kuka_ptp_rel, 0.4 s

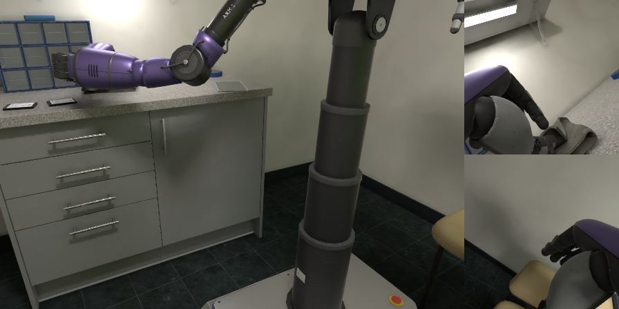R joints 65 3 -61 109 28 -117 72, 661 75 1198, 0 0 -100, 100 0 0, 168, tips 26 -19 216, 37 182 218, 7 183 219, -22 184 213, -49 181 180. L joints -34 4 139 63 104 -87 -87, -429 943 980, 43 61 -67, -38 -55 -74, 3, tips 27 -61 216, 28 -104 218, 11 -77 128, -17 -71 114, -37 -69 103. Torso joints 629. Camera -663 -636 1231, 43 82 -39, 89 -46 0

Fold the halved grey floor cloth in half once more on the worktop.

L: PTP_REL {A1 -0.72, A2 -0.76, A3 -1.46, A4 -0.63, A5 1.67, A6 0.67, A7 -0.81}
L: GRIP(0.2)
L: SET_thumb({thumb_x -1.0, thumb_y 4.6, thumb_z 3.6})
L: SET_index({index_x -0.8, index_y -4.9, index_z 3.9})
L: SET_middle({middle_x -0.1, middle_y 0.1, middle_z 6.1})
L: SET_ring({ring_x 0.0, ring_y 1.1, ring_z 5.4})
L: SET_little({little_x 0.2, little_y 1.3, little_z 4.4})
